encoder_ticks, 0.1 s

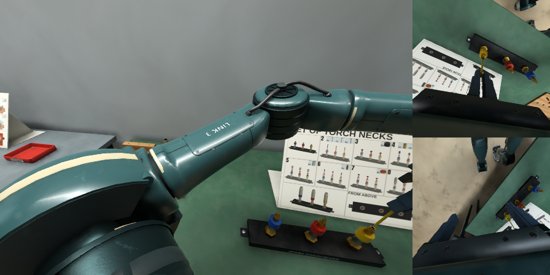R joints 114 48 -67 118 -53 115 -97, 300 -185 341, 0 0 -100, 0 100 0, 110. L joints 105 -6 -93 59 -85 99 -62, 512 -59 210, 12 15 -98, -80 59 -1, 7. Torso joints 378. Base. Head 50 32. Camera 87 69 488, 55 65 -53, 77 -64 0
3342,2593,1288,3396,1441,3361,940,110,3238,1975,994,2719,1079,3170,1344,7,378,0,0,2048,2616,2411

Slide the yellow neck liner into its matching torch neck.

3342,2592,1288,3396,1441,3361,940,110,3233,1975,991,2724,1077,3165,1349,0,378,0,0,2048,2615,2411
